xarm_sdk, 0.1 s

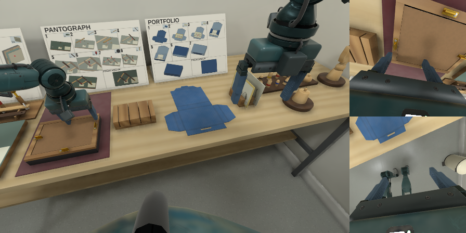R 392 -234 256, 0 0 -100, 0 -100 0, 110. L 562 280 65, 21 3 -98, -15 99 0, 80. Base. Camera 110 -9 489, 71 -7 -70, -10 -99 0
right.set_servo_cartesian([391.9, -234.4, 256.0, -179.9, 0.0, 0.0])
right.set_gripper_position(850)
left.set_servo_cartesian([562.1, 280.1, 65.1, 179.9, 12.4, -171.4])
left.set_gripper_position(619)
base.move(0.0, 0.0, 0.0)

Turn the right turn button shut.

right.set_servo_cartesian([392.2, -234.2, 255.9, -180.0, 0.0, 0.0])
left.set_servo_cartesian([556.2, 279.7, 53.2, 179.8, 11.6, -171.4])
base.move(0.0, 0.2, 0.0)
